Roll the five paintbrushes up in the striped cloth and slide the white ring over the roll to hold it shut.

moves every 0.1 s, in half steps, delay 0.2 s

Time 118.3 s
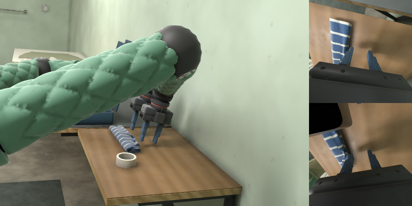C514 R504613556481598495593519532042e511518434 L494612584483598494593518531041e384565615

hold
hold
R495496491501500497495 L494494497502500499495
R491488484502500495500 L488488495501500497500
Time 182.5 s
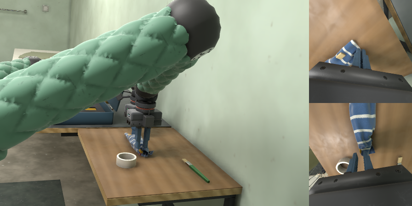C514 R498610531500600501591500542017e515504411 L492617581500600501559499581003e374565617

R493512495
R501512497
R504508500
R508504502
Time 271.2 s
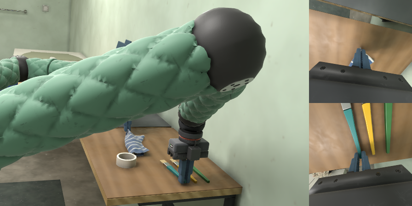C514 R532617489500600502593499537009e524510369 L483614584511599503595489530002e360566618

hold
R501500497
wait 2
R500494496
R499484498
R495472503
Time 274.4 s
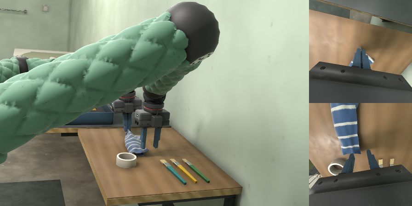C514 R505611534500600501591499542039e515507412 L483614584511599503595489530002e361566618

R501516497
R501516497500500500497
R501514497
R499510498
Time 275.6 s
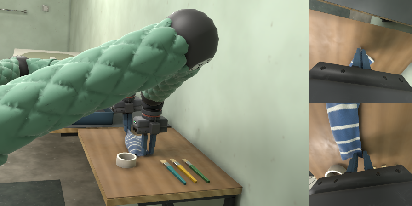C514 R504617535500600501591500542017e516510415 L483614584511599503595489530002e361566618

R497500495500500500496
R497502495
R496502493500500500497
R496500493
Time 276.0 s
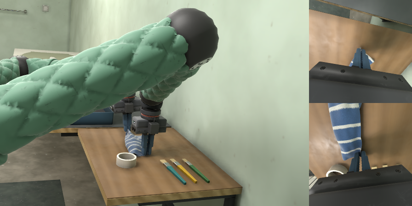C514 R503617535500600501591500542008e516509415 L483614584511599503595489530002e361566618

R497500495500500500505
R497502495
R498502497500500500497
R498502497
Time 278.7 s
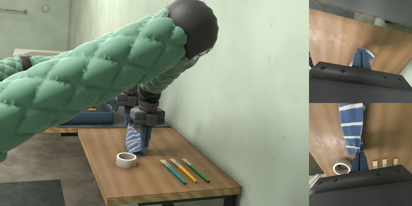C514 R501609533500600502591499542002e514505412 L483607584503600501595497532002e365564618

R505474497 L505478497
R506476499 L506478499e491498500
R507476501 L505478502
R507476501 L507476501
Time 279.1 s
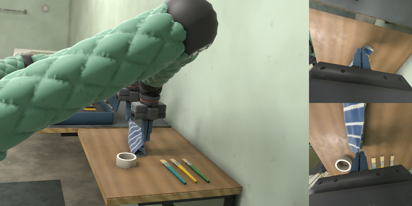C514 R501603534500600502591499542002e514503410 L484602584501600500595499532002e367562617

R507476501 L506478499
R507476501 L506478499
R504476500 L506476499
R504478500 L506476499
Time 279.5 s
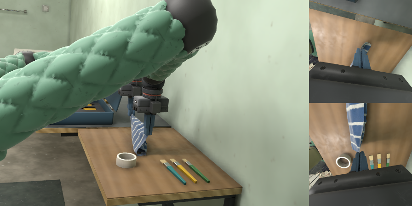C514 R503598534500600502591499542002e513501409 L486598585501600500595499532002e369560617

R506480499 L505480497
R506486499 L505486497
R503490498 L503490496
hold
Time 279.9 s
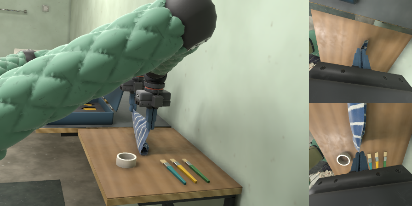C514 R504593535500600502591499542002e512500409 L487592586501600500595499532002e370558617

L500498496
hold
hold
hold
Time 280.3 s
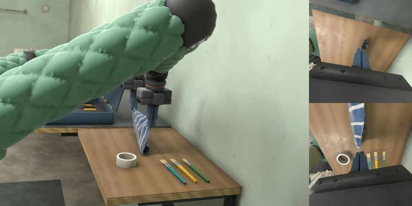C514 R505591535500600502591499542002e512500408 L487591586501600500595499532002e371558617

hold
hold
hold
hold
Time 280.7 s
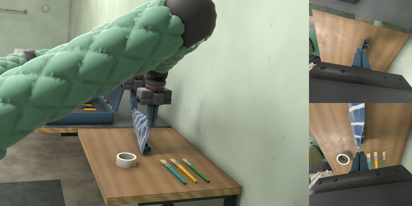C514 R505591535500600502591499542002e512500408 L487591585501600500595499532002e371558617

hold
hold
hold
hold
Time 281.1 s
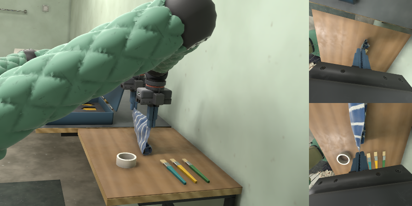C514 R505591535500600502591499542002e512500408 L487591585501600500595499532002e371558617

R501498497 L501498497
R503494498 L503494498
R505490497 L506490499
R506488499 L506486499
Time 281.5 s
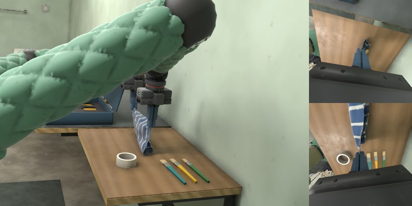C514 R505591535500600502591499542002e512499408 L487591585501600500595499532002e371558617

R508486498 L508484498
R508484498 L508484498
R509484500 L509484500
R507484501 L507484501
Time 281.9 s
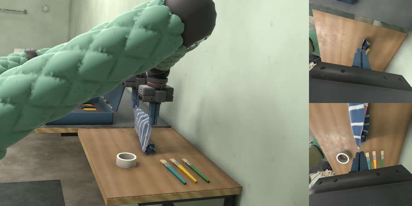C514 R506589535500600502591500542002e512499408 L489588586501600500595499532002e373557616

R509484500 L509482500
R511484499 L509482500e494500501
R509484500 L508482498
R507484501 L508484498
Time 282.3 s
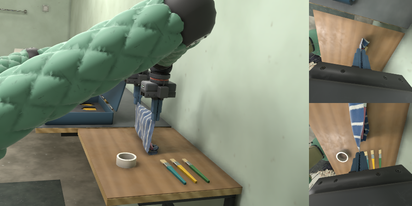C514 R508585536500600502591499542002e512498408 L491585587501600500595499532002e375556616

R507486501 L506486499
R507488501 L507486501
R505492497 L506490499
R503494496 L503494498
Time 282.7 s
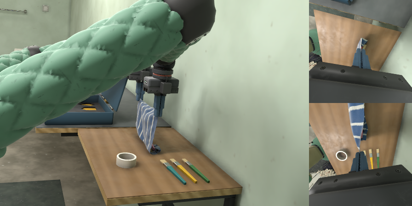C514 R510581537500600502591499542002e511497408 L492582587501600500595499532002e376554615

hold
hold
hold
hold
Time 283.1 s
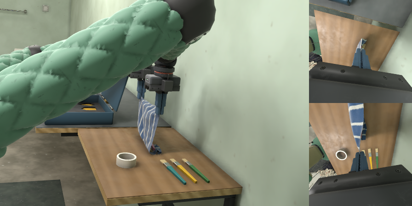C514 R510580537500600502591499542002e511497408 L493580587501600500595499532002e377553615

hold
R503502498 L503500498
R506502499 L506500499
R511502503 L512500500
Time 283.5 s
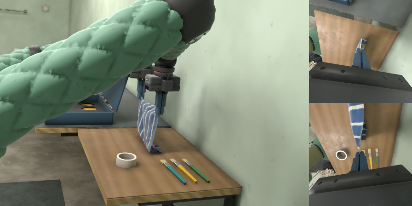C514 R510580537500600502591499542002e511497408 L493580588501600500595499532002e377553615

R516500505 L515500503
R519500505 L516502505
R520502507 L516502505
R520502507 L516500505
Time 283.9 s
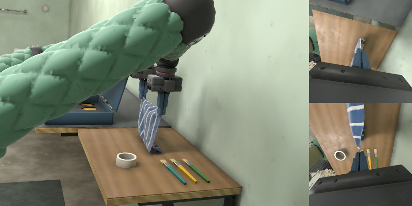C514 R512580538500600502591500542002e511498409 L495580588501600500595499532002e379553615

R520502507 L519500505
R520502507 L519500505
R520502507 L519500505
R517500506 L517500506
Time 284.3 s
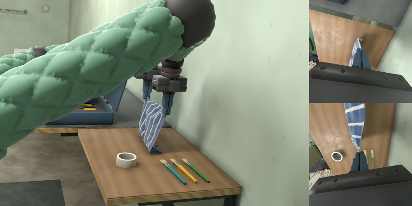C514 R517581540500600502591500542002e512500411 L499580590501600500595499532002e382553614

R517500506 L517502506
R519502505 L517500506e498508501
R519502505 L517498506
R519500505 L517498506
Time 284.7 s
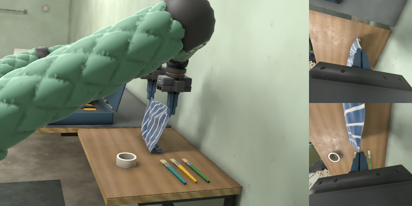C514 R521581542500600502591500542002e512502413 L503581592501600500595499532002e386553613

R517500506 L518500504
R517502506 L516500505
R517500506 L515500506
R513500502 L511500503
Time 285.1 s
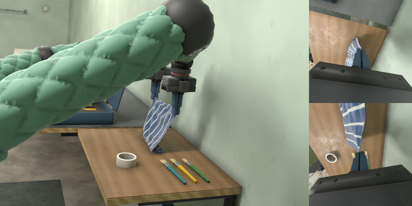C514 R525581544500600502591500542002e513504415 L507581594501600500595499532002e389552612

R509500500 L507500501
hold
hold
hold
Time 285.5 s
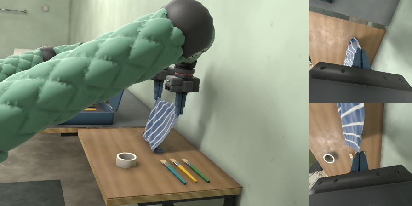C514 R528581546500600502591500542002e513505416 L510581596501600500595499532002e391552612

hold
hold
hold
hold
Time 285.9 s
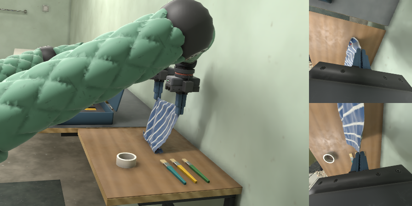C514 R528581546500600502591499542002e513505416 L510581596501600500595499532002e391552612

R494500494 L496498493
R486498492 L490498490
R479496487500498500500 L479496487
R472496483 L472496486
R466496480500498500500 L468496484
R464494481 L465498483
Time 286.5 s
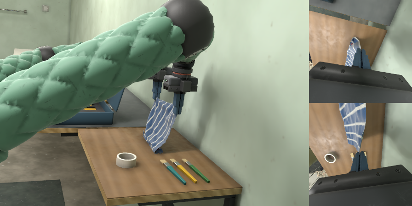C514 R526580545500600502590499543002e512504415 L508581595501600500595499532002e389552612

R464496481500498500500e484498541 L464498481e458512512
R464498481498496501500 L464500481e456510511
R464502481 L465500483
R464506481500496500500 L467504482
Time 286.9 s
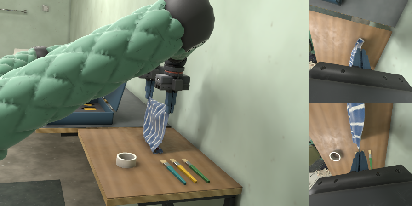C514 R518579542500600502590499544002e511500412 L500580592501600501595499532002e383553614

R465510483 L468508484
R465514483501496502500 L467512482
R465514483501494502500 L467514482
R465514483500494500500 L469516481
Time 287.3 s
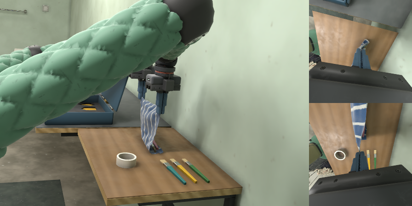C514 R510580538500600501589499546002e511498409 L493581589501600501595499532002e377554615

R465514483500496500500 L470516483
R465516483500496500500 L468516484
R467516482500494500500 L468514484
R467518482500494500500 L468516484
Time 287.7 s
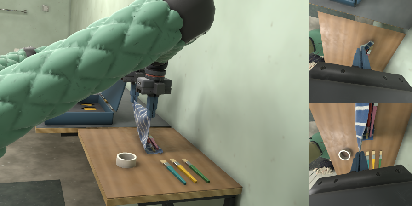C514 R504583536500600501587500549002e511497407 L487584586501600501595499532002e371556616

R470520483500494500500 L468518484e455516505
R471522484 L470522483e450516505
R473524485500496500500 L471526484
R472526486500494500500 L472526486
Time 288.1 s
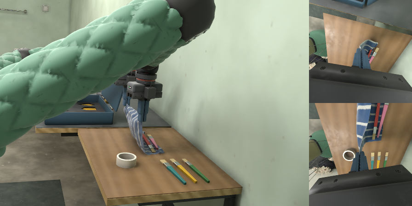C514 R496587533500600501585499553002e511496406 L480587583501600501595499532002e364557617

R473528488500494500500 L472526486
R472530486500496500500 L472526486
R473528485500496500500 L472526486
R472530483500494500500 L472526486
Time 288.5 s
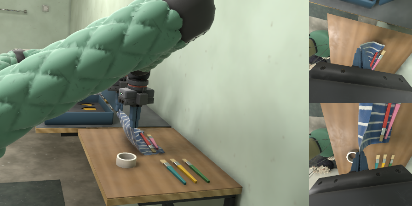C514 R490593530500600501583499556002e511497407 L473594580501600501595499532002e358560618

R472530486501494502500 L473526485
R472532486 L475528484
R475532489500496500500 L477530488
R478532489500494500500 L478532489
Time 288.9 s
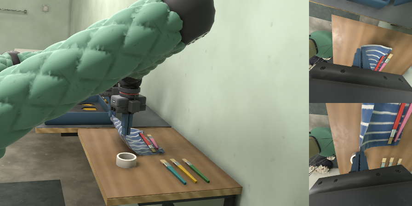C514 R483599527499600501580500559002e511498407 L467599578501600500595499532002e353562618

R480532488 L478532489
R480532488500496500500 L480530488
R480532488500496500500 L481530490
R482532487500496500500 L479532491e457510497
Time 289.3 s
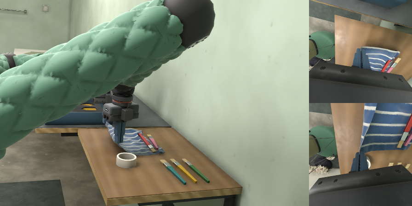C514 R479605526499600501579500562002e512500409 L462605577501600500595499532002e348565618

R485530490 L482528492
R488526491 L488520491
R491522491 L491518491
R493518492 L492516493
